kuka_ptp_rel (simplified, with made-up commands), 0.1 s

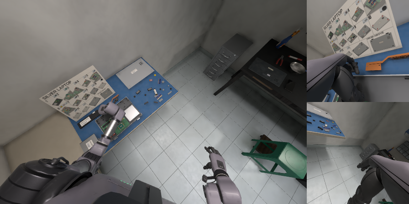R joints -52 27 136 1 -46 27, 230 -330 976, 0 0 -100, 100 0 0, 96, tips 15 -12 123, 26 105 124, 5 106 125, -16 106 122, -40 102 103. L joints -10 11 92 -27 -86 99, 324 452 879, 0 2 -100, 7 -100 -2, 14, tips 16 -26 109, 23 -65 110, 5 -44 74, -11 -40 66, -27 -38 59. Torso joints 622. Base. Head 19 69. Camera 213 18 1709, 34 12 -93, 32 -95 0

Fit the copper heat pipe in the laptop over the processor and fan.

R: PTP_REL {A1 0.04, A2 -0.06, A3 0.00, A4 0.03, A5 -0.03, A6 -0.07}
L: PTP_REL {A1 5.63, A2 0.43, A3 -6.52, A4 0.62, A5 -0.83, A6 2.24}
L: GRIP(8.4)
L: SET_thumb({thumb_x 0.0, thumb_y -3.9, thumb_z -1.0})
L: SET_index({index_x -1.0, index_y 4.1, index_z -2.0})
L: SET_middle({middle_x 0.0, middle_y 0.1, middle_z -1.5})
L: SET_ring({ring_x 0.1, ring_y 0.0, ring_z -1.1})
